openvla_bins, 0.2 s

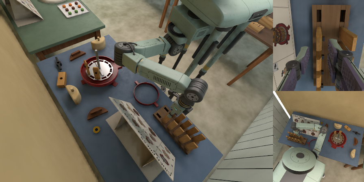R 191 117 723, -12 49 87, 78 -49 39, 30. Base. Camera 840, 12 -49 -86

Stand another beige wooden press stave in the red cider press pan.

128 130 131 128 128 128 64 128 128 128
